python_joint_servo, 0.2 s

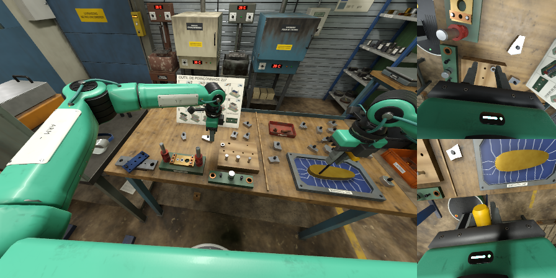R joints 114 82 -108 124 -84 93 -137, 435 -411 218, 0 0 -100, -1 -100 0, 19. L joints 94 16 -99 86 -85 82 -27, 611 6 147, -1 0 -100, 100 -10 -1, 41. Torso joints 678. Base. Head 3 46. Camera 136 1 611, 69 4 -72, 5 -100 0
right.servo_j([1.995, 1.424, -1.879, 2.167, -1.463, 1.625, -2.391])
right.gripper.move(0.019)
left.servo_j([1.647, 0.286, -1.731, 1.501, -1.480, 1.438, -0.464])
left.gripper.move(0.041)
torso.move(0.678)
base.move(0.000, 0.000, 0.000)
head.move(0.051, 0.798)

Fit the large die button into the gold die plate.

right.servo_j([1.996, 1.424, -1.878, 2.168, -1.462, 1.626, -2.392])
right.gripper.move(0.011)
left.servo_j([1.593, 0.183, -1.745, 1.367, -1.511, 1.401, -0.491])
base.move(0.000, 0.000, -0.001)
head.move(0.053, 0.798)
